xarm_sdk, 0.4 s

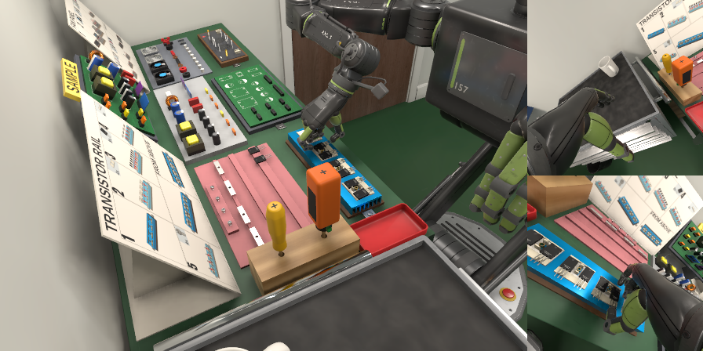R 382 -177 834, 0 0 -100, 100 -10 0, 29, tips 16 16 107, 16 77 108, 6 44 68, -10 41 60, -22 40 54. L 458 288 1124, 0 0 -100, -100 0 0, 96, tips 15 12 123, 21 -106 124, 4 -106 125, -13 -107 122, -28 -104 102. Base. Camera 814 425 1431, -30 -67 -68, -87 49 -10
right.set_servo_cartesian([381.9, -176.9, 833.8, -179.9, 0.1, 84.5])
right.set_gripper_position(261)
right.move_thumb(15.7, 16.2, 106.9)
right.move_index(16.0, 77.5, 107.6)
right.move_middle(6.5, 43.9, 67.6)
right.move_ring(-9.9, 41.5, 59.9)
right.move_little(-21.7, 40.0, 54.3)
left.set_servo_cartesian([457.9, 288.3, 1123.8, 179.9, -0.1, -90.0])
left.set_gripper_position(850)
left.move_thumb(15.0, 12.0, 123.1)
left.move_index(21.1, -105.6, 124.2)
left.move_middle(4.0, -106.2, 125.3)
left.move_ring(-12.6, -106.9, 121.5)
left.move_little(-28.1, -104.4, 102.2)
base.move(0.0, 0.0, 0.0)

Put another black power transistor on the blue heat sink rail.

right.set_servo_cartesian([381.8, -176.5, 836.3, -179.9, 0.1, 84.5])
right.set_gripper_position(263)
right.move_thumb(15.6, 15.9, 106.8)
right.move_index(15.4, 78.0, 107.6)
right.move_middle(6.5, 43.8, 73.0)
right.move_ring(-9.9, 39.6, 64.0)
right.move_little(-21.7, 40.0, 56.3)
left.set_servo_cartesian([458.0, 288.3, 1123.8, 179.9, -0.1, -90.0])
base.move(0.1, -0.2, 0.0)
